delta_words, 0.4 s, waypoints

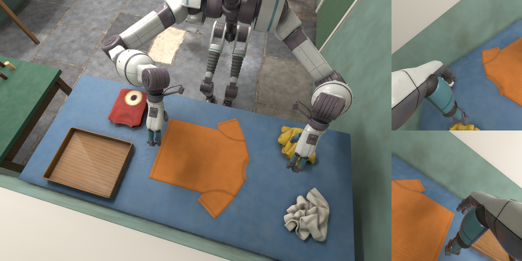R -173 829 361, 0 100 1, -26 1 -97, 104, tips 22 -2 154, 30 121 155, 6 124 154. L 405 841 253, 0 100 1, 26 -1 97, 103, tips 22 2 155, 30 -119 156, 6 -124 155. Base. Camera 1053, -2 92 40, 100 2 0

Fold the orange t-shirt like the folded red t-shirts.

R left 16 down 16 near 39 cw 1 close 8t500502499i500494500m500492500 L left 76 down 11 near 38 tipaway 0 close 8t500497499i500504499m500508500 B500500500
